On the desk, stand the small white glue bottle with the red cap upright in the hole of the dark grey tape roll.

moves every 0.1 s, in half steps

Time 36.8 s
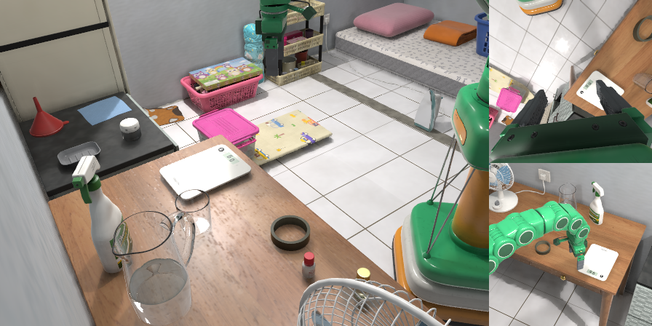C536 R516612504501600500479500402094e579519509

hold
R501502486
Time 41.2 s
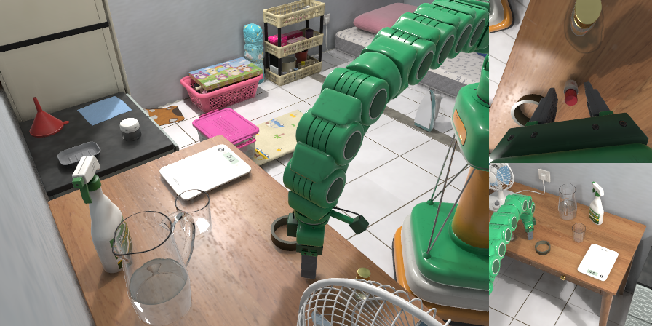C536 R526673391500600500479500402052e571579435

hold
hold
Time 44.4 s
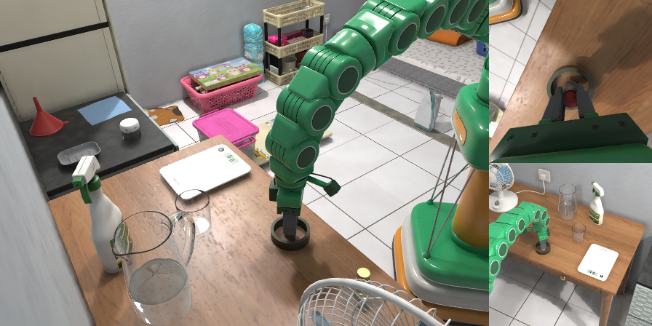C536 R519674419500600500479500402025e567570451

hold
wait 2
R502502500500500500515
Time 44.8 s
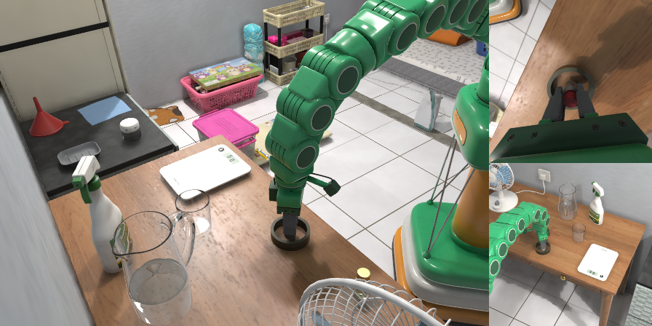C536 R519674419500600500479500402025e567570451

R502502500500500500509
hold
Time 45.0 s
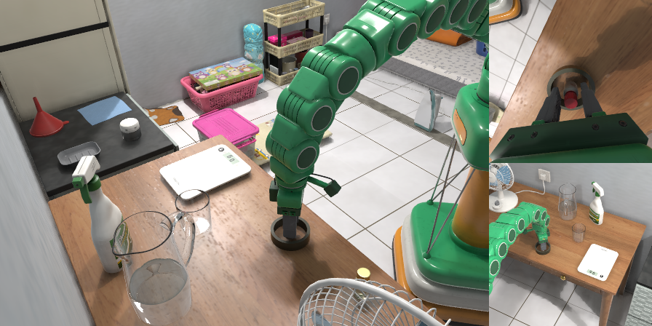C536 R519674419500600500479500402036e567570451

hold
R500494502
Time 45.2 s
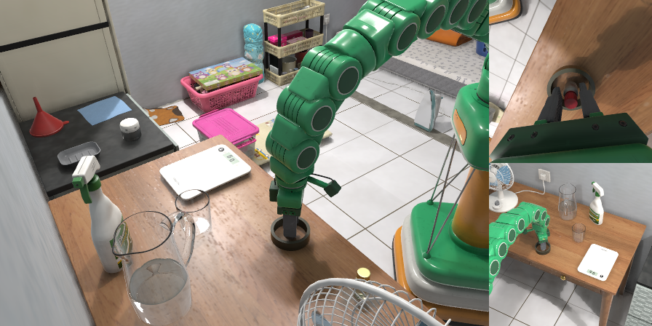C536 R519674419500600500479500402034e567570451

R500478502
R500456500
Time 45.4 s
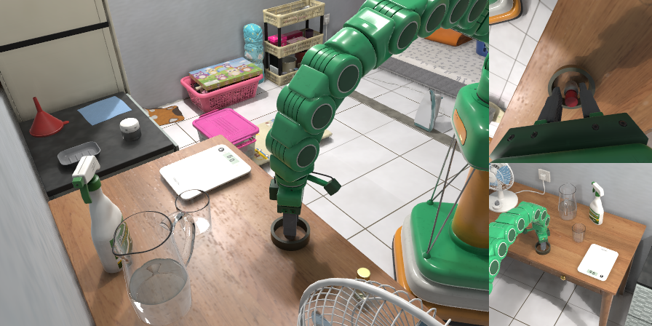C536 R519672419500600500478500402034e567569451

R502432500
R504416502500500500518
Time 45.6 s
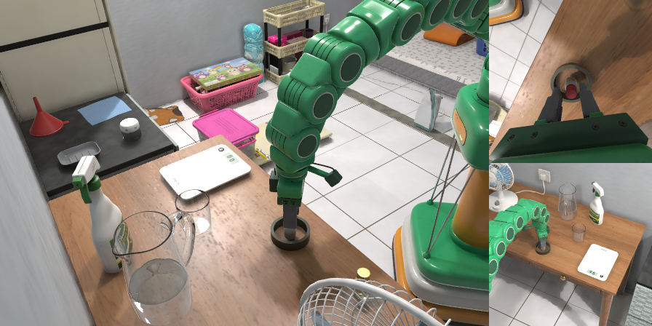C536 R519665419500600500478500402034e569564451

R514410509
R527412516
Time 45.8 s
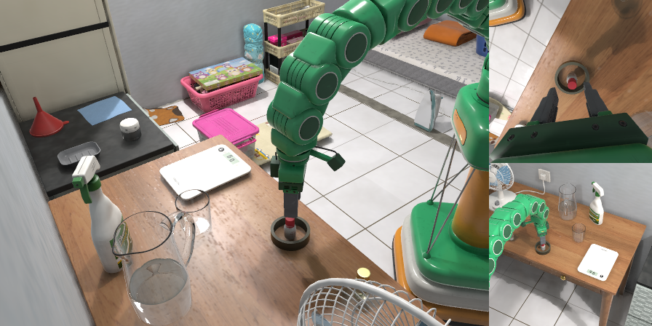C536 R520655420499600499479499402053e572556452

R535426518
R533450518
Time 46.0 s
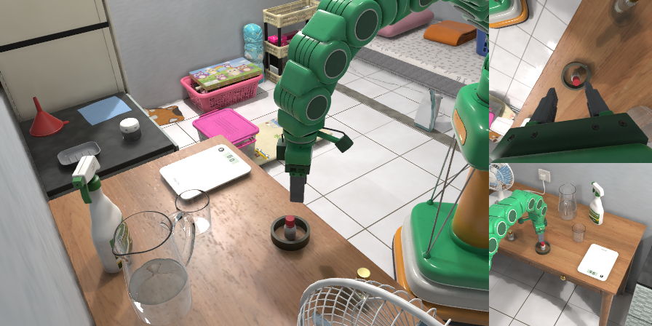C536 R524647422499600499478499402052e576549454

R519472511
R508490504
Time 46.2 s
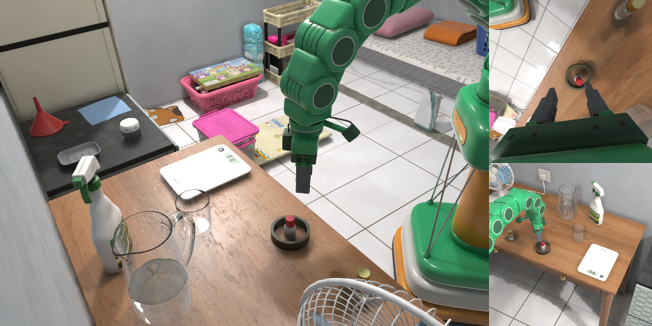C536 R526644423499600499479499402052e579545454

hold
hold
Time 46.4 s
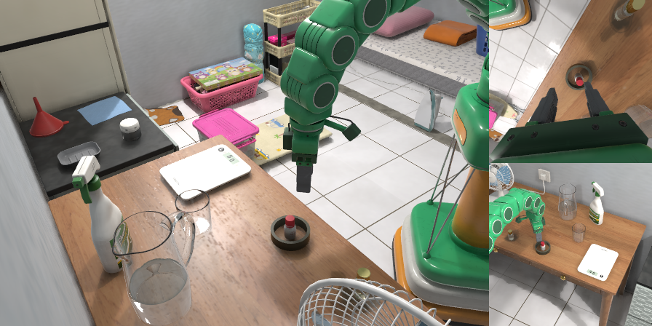C536 R526644423500600500479500402052e579545454

hold
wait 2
R500502502
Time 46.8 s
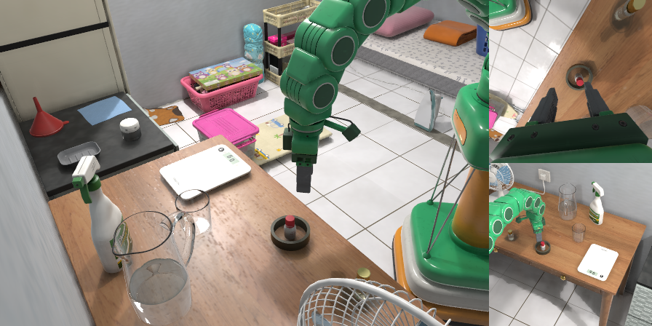C536 R526644423500600500478500402052e579545454

hold
hold
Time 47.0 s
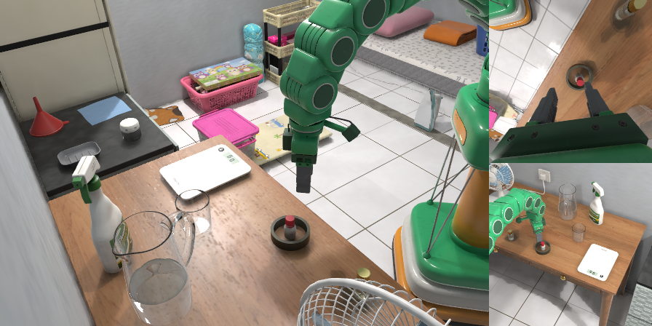C536 R526644423500600500478500402052e579545454

hold
hold
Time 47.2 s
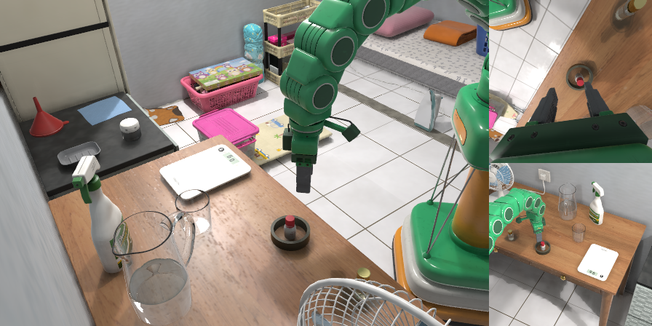C536 R526644423500600500478500402052e579545454

hold
hold
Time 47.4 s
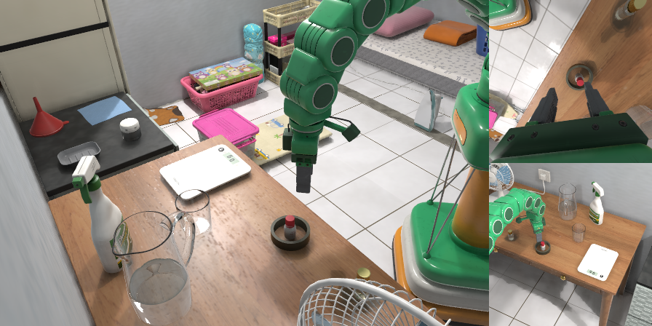C536 R526644423500600500478500402052e579545454

hold
hold
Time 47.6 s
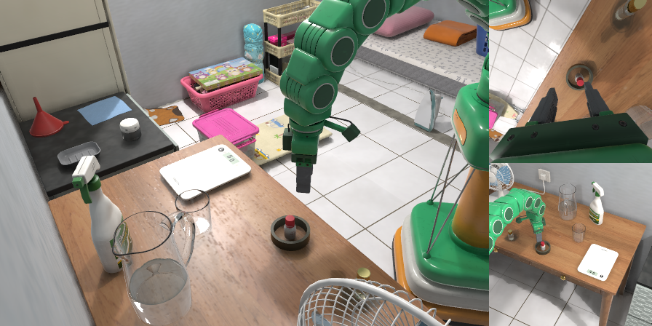C536 R526644423500600500478500402052e579545454

done
